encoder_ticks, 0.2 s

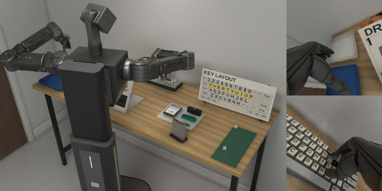R joints 80 40 -98 91 52 -69 83, 586 -192 56, -13 5 -99, 93 -35 -14, 16, tips 13 19 105, 13 59 106, 5 37 62, -8 34 55, -17 33 50. L joints 123 99 -102 133 74 -81 44, 397 383 275, 0 0 -100, -98 -18 0, 81, tips 13 10 103, 18 -89 104, 3 -90 105, -11 -90 102, -24 -88 86. Torso joints 714. Base. Camera -1190 -652 1096, 79 27 -54, 30 -95 -5
2954,2500,929,3080,2634,1262,2993,16,13,19,105,13,59,106,5,37,62,-8,34,55,-17,33,50,3443,3172,885,3561,2891,1123,2552,81,13,10,103,18,-89,104,3,-90,105,-11,-90,102,-24,-88,86,714,0,0,2048

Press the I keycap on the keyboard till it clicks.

2940,2494,925,3069,2622,1274,2998,16,13,19,105,12,59,106,5,37,62,-8,34,55,-17,33,50,3443,3171,885,3561,2891,1123,2552,81,13,10,103,18,-89,104,3,-90,105,-11,-90,102,-24,-88,86,714,0,0,2048
